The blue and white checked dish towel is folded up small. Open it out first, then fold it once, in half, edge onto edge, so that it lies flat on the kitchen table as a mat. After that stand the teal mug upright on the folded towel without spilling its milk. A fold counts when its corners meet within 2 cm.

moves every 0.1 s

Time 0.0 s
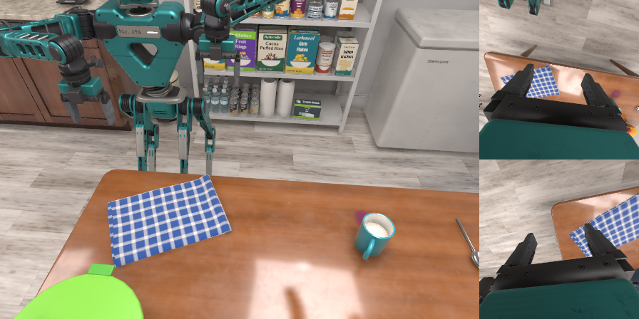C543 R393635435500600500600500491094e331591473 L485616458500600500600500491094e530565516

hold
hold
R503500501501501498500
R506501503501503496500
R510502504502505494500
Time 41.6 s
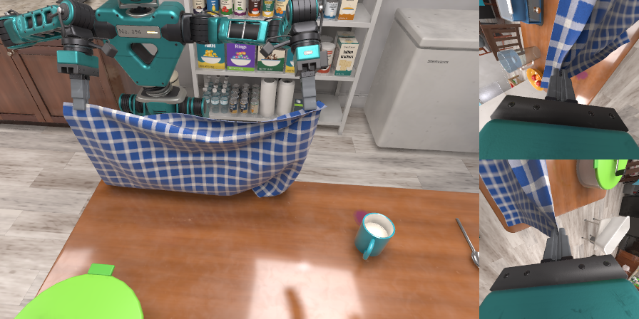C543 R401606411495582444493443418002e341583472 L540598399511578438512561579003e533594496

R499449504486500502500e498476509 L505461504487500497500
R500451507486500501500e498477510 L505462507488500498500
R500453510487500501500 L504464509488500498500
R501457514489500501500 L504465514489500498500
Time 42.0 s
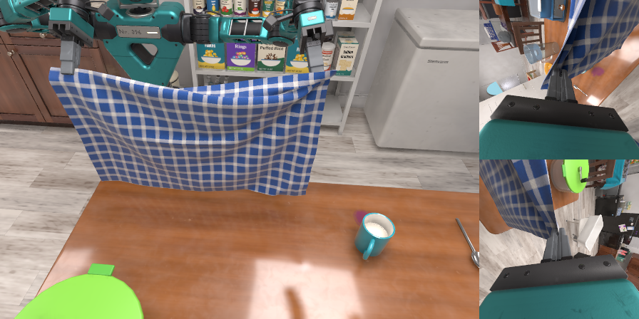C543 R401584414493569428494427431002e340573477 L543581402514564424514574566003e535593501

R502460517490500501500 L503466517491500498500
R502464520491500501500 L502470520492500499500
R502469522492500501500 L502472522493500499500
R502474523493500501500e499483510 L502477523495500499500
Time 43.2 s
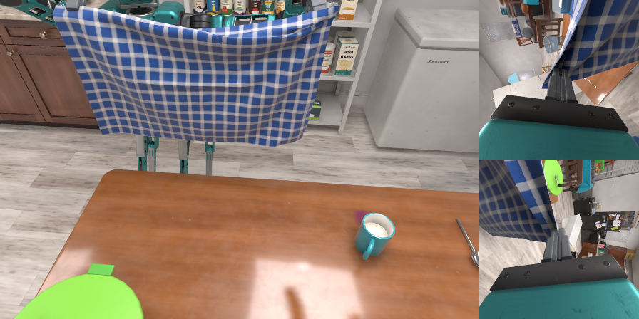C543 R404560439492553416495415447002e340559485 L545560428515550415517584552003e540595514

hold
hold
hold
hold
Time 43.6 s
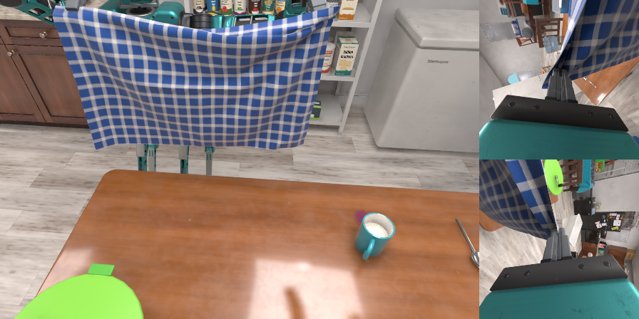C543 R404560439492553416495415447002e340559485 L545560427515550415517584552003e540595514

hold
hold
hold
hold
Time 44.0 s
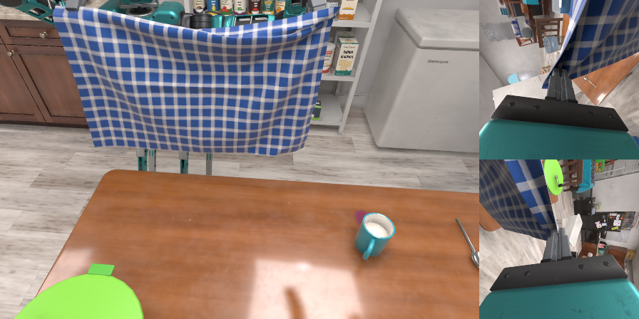C543 R404560439492553416495415447002e340559485 L545560427515550415517584552003e540595514

hold
hold
hold
hold
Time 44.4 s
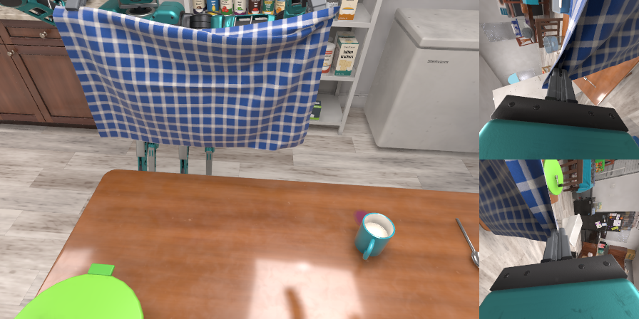C543 R404560439492553416495415447002e340559485 L545560427515550415517584552003e540595514

hold
hold
hold
hold
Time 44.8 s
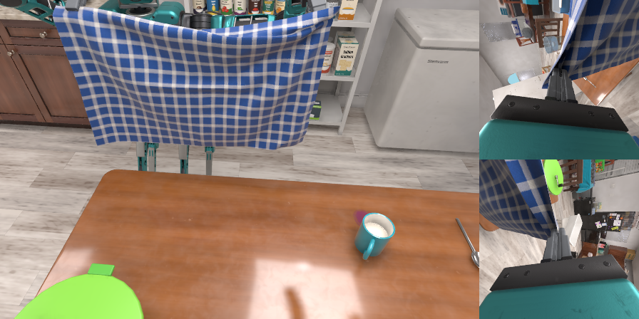C543 R404560439492553416495415447002e340559485 L545560427515550415517584552003e540595514

hold
hold
hold
hold
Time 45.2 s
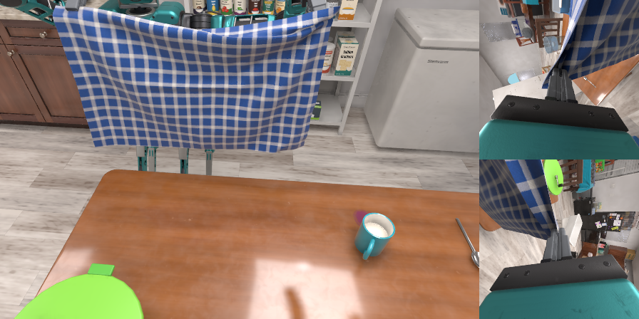C543 R404560439492553416495415447002e340559485 L545560427515550415517584552003e540595514

hold
hold
hold
hold
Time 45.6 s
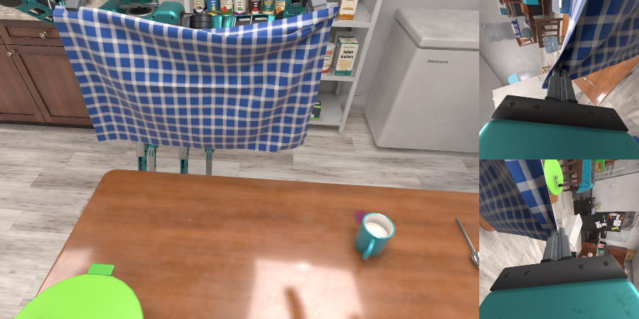C543 R404560439492553416495415447002e340559485 L545560427515550415517584552003e540595514

hold
hold
hold
hold
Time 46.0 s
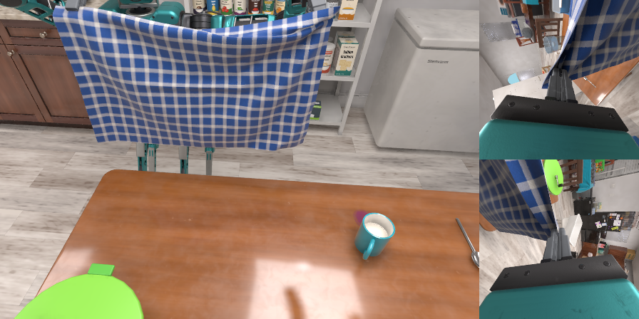C543 R404560439492553416495415447002e340559485 L545560427515550415517584552003e540595514

hold
hold
hold
hold
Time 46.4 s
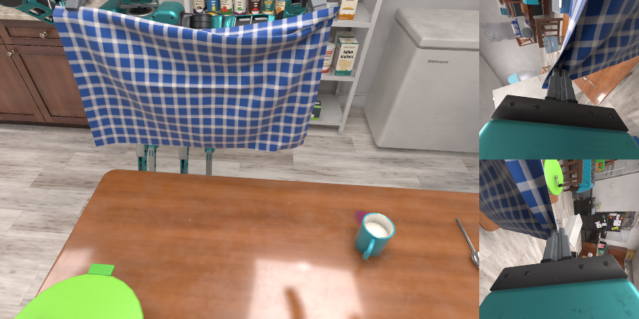C543 R404560439492553416495415447002e340559485 L545560427515550415517584552003e540595514

hold
hold
hold
hold
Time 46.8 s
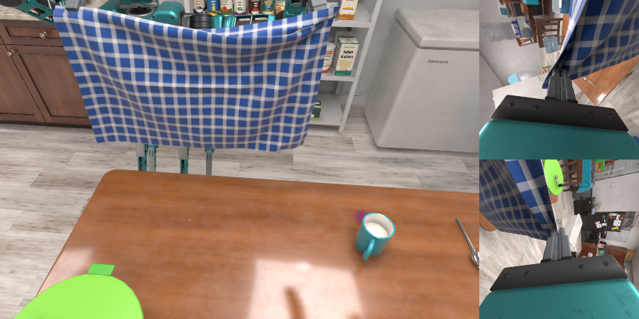C543 R404560439492553416495415447002e340559485 L545560427515550415517584552003e540595514

hold
hold
R497501465496500500500 L498501465493498496500
R493502428492499501500e498516488 L495502428485496492500
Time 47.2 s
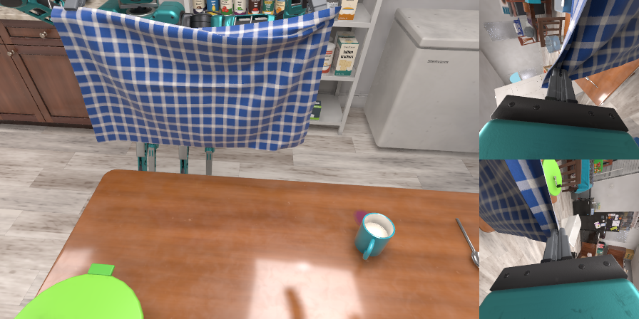C543 R403559434492551414495414449002e340560484 L545560422518546413518586549003e540595512

R490506401490497501500e501522485 L491505401483495489500
R490504393487495501500e508526482 L490504392481495487500e474494447
R491505407488495501500e513524484 L490505407483496488500e470495449
R492507432491496500500e513519488 L492508432488497491500e472498460
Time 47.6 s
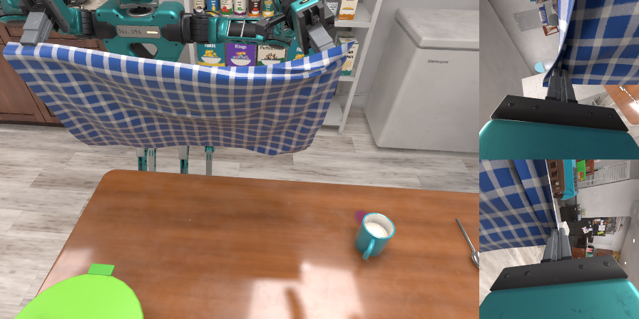C543 R399562390496538408499408462002e344570477 L541563379529520406530591529003e530593492

R495506448492496500500e514517490 L495507448491497494500
R496507451492496500500e517515491 L496507451491497494500
R495513452494497500500 L495513452493497494500
R497535467498498500500 L496536467
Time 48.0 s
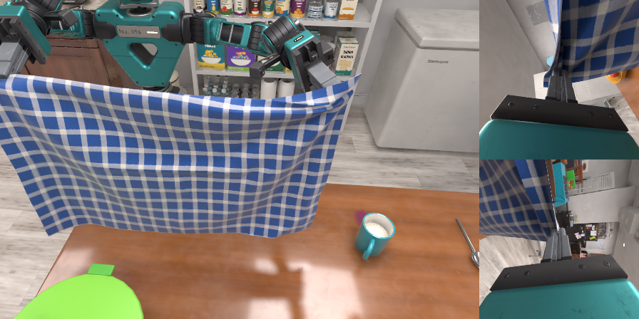C543 R397567368501530404500404470002e352577473 L539567356534506406538591519003e515592476

R499563484502499500500 L498563485502500500500
R500595495509500501500e484540491 L501596496509500504500
R500619502516500500500e487544492 L501619502515500506500e512538510
R501625516522500500500e488544495 L502625516520501508500e517534515
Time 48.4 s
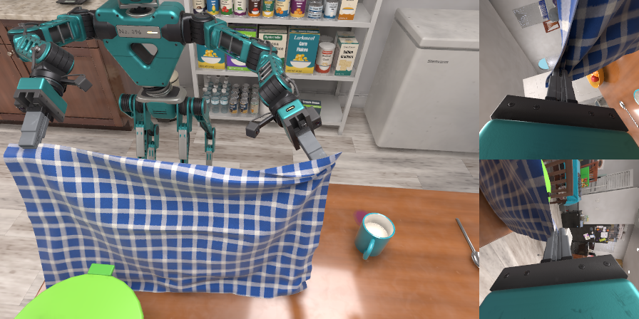C543 R397606364501542409501409458002e348594469 L539607353534519408534589531003e517607477

R503618534526500500500e489540498 L503618533524501510500e521527522
R505602552529502500500e490533501 L505602551528502513500e526515529
R505586563531504500500e492526503 L505586563531503516500e528503533
R506565565532506499500e498519501 L505565566530503515500e523499530
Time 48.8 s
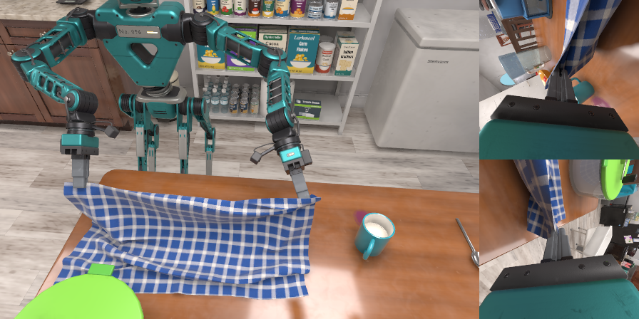C543 R398652385499575434499434425002e343609469 L541653373524559423519575564003e528614489

R506548563531508498500e503514501 L504548564528503513500e519497527
R506530556530505498500 L503531557525502511500
R505517550528502498500 L503517550522502510500
R505507541524501498500 L502507540519502508500
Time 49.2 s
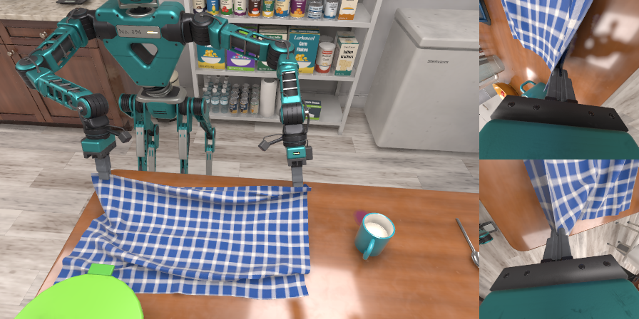C543 R400668410497596473491473404002e343615469 L542668399510586450510549587003e535613499

R504501532519500498500 L502502531515501505500
R502498517512499499500 L501499517508501503500
L500498505
R501499500
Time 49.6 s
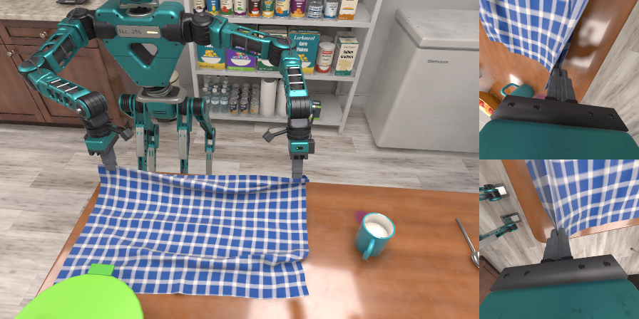C543 R401668419499600491492491401002e344616469 L543669408504593462509537592003e536612502

hold
hold
L500499499501500500500
R500500500
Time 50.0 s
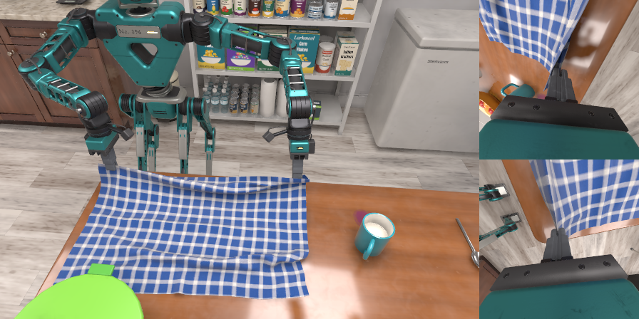C543 R402668419499600491492491401002e344615469 L543669407504593463509537593003e536612501

L500500500
hold
hold
hold
hold
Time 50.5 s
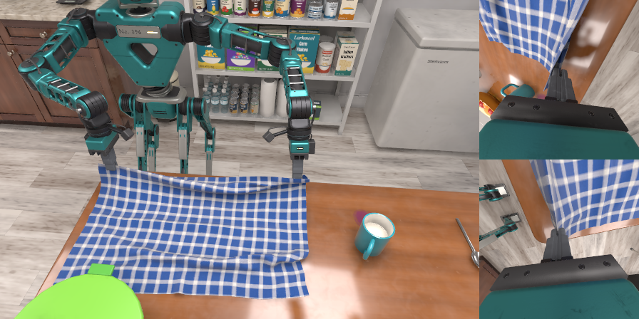C543 R402668419499600491492491401002e344615469 L543669407504593463509536593003e536612501

R500503505506501499500 L501503505502500500500
R500506510512501499500 L501506510505500501500
R500508513515500499500 L502508513507500501500
R501509514516500499500 L502509514508500501500
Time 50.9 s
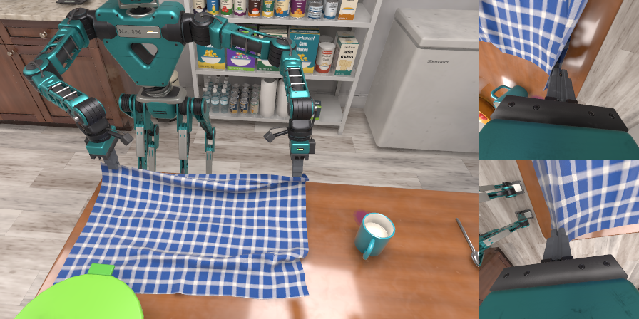C543 R402671423500600509491509401002e347617469 L544672412503596471509529595003e536612501

R501510514516500501500 L502510514508500501500
R500511513516500503500 L502511513508500501500
R500512512514499504500 L502512513509500501500
R501512512513499505500 L501512512508500501500
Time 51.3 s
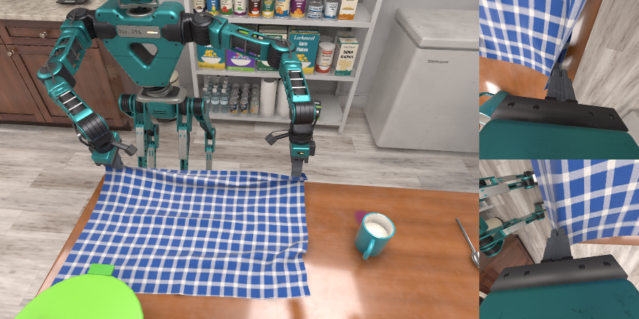C543 R402676429496595532491531406002e357620469 L544677418502599483509517598003e535613500

R500511510512500506500 L502511510507500501500
R500508509510500505500 L501509508506500501500
R500505505505499503500 L500505505
hold
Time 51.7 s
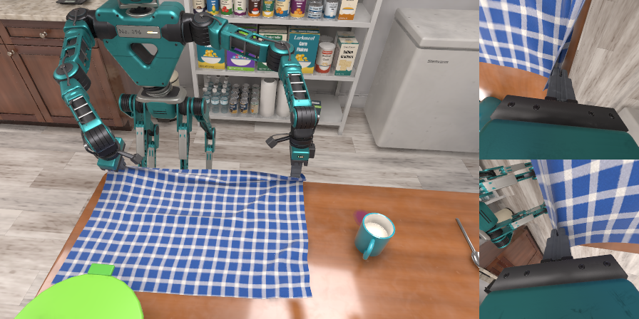C543 R402679432490590543489541410002e368620471 L545680421500599489508511599003e534614499

hold
hold
hold
hold
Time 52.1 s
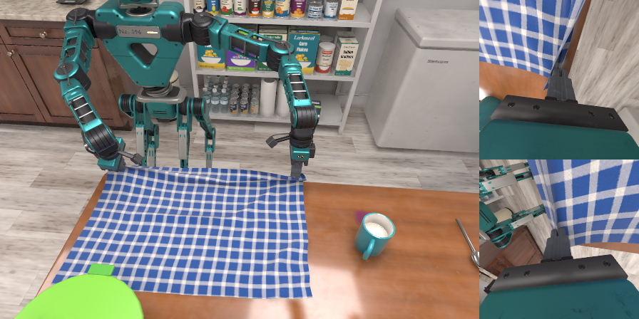C543 R402679432490590542489541410002e368620471 L545680421500599489508511599003e534614499

hold
R500500500501500500500
hold
hold
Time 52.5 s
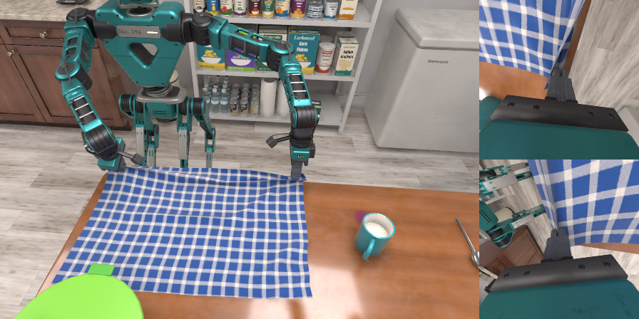C543 R402679432490590543489542410002e369620471 L545680421500599489508511599003e534614499

hold
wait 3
R500506500498501498500 L500507499502500500500
R500513498495501497500 L500514497504500500500
R499516495492500496500e476506499 L499515495505500500500
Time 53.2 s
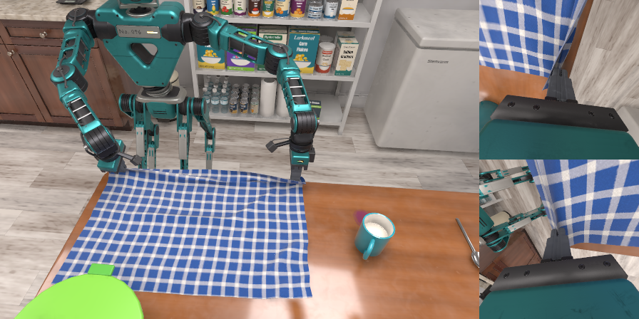C543 R402683431493592538489537408002e365622471 L545684420500600493508507599003e533615496

R499513493489500496500 L500513493505500500500
R499509491488501496500 L500509491505500500500
R500507491488501496500 L499506491504500500500
R500504495493500497500 L499504495
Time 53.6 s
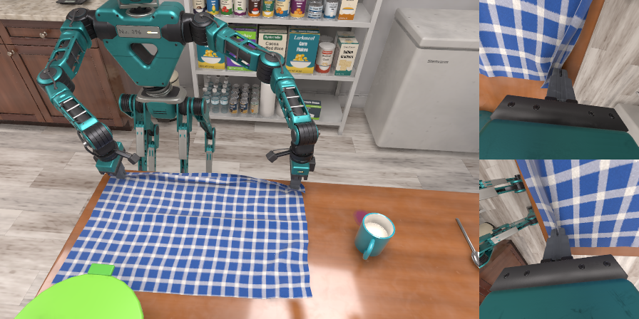C543 R402687428499598522490521403002e354624470 L544687416500600500508500600003e526618487

R500501499498500499500
hold
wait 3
R500500500500500500528 L500500500500500500527
hold
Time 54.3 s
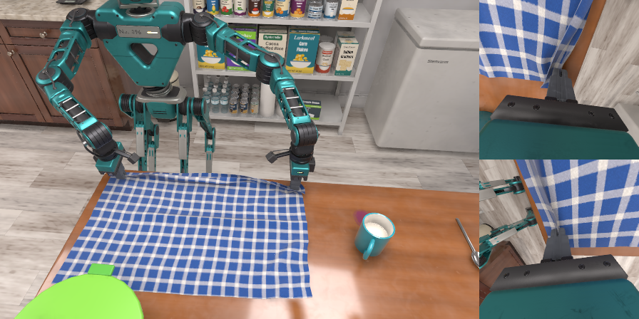C543 R402687428499598521491521403002e353624470 L544687416500600500508500600003e525619486

hold
hold
hold
hold
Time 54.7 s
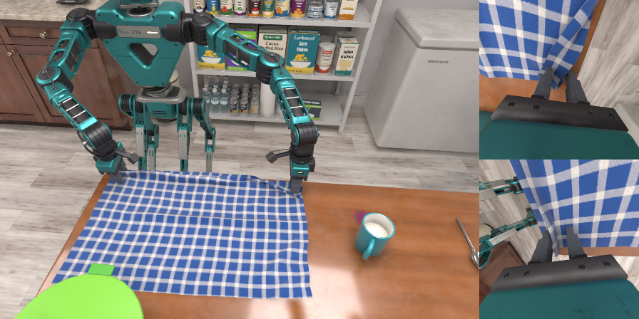C543 R402687428499598521491521403030e353624470 L544687416500600500508500600030e525619486

hold
hold
R500497500498500500500 L500499502
R500489500496500500500 L501496508
R500481500493500499505 L502492515500500500506
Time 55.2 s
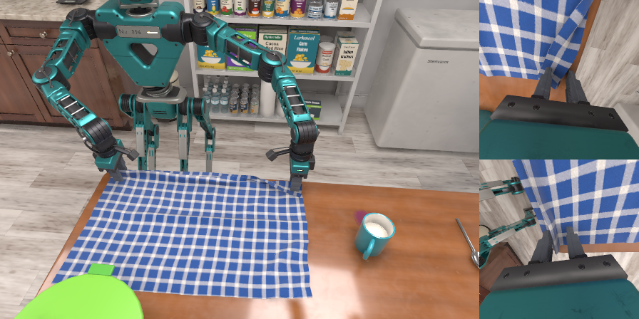C543 R402684428499599517491517402030e351623470 L545686419500600500508500600030e527618488

R500477502490499499500 L502490518499500501500
R499478507487499499513 L502490519495500501514
R500482514484499499500 L503491521490500501500
R500487521481499500509 L504491522486500501508
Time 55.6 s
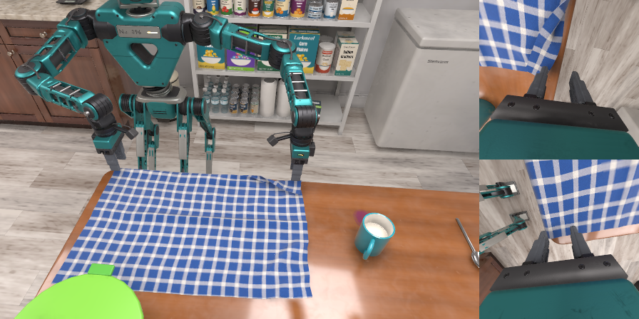C543 R401675432500600494492494400047e339620471 L546682427499599489508511599048e536614503

R499492525480498500500e472495507 L503491520484500502500
R500496528481497499509e477511510 L503492518483500502508
R501497528482497499500e487545518 L503493518482500502500
R500497527481498500509e496562524 L502493518482500502509
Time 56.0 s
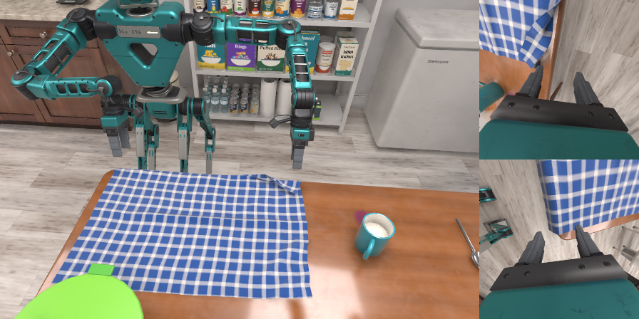C543 R401673444502594465496465406065e329628477 L547678436497593463508537592065e543606524

R498497527480499500500e500556527 L503493518482500502500
R499497526481499501505e502544525 L503493517483500502506e500484535
R499497522484499501500e503531520 L503493515485500502500
R500498517488499501500e502521514 L502496511488500502500
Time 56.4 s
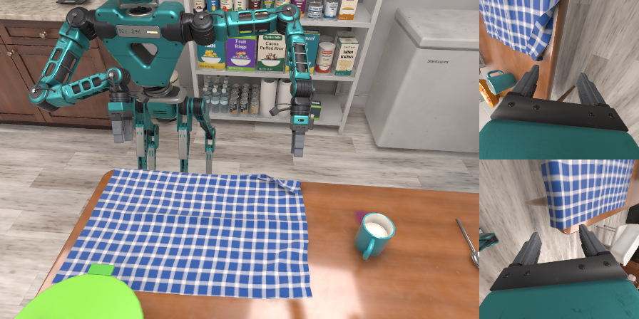C543 R401671455503581441497441419074e329648487 L548675443495581441506559581075e543598539

R500500509494500500500 L501498506494500501500
hold
hold
hold
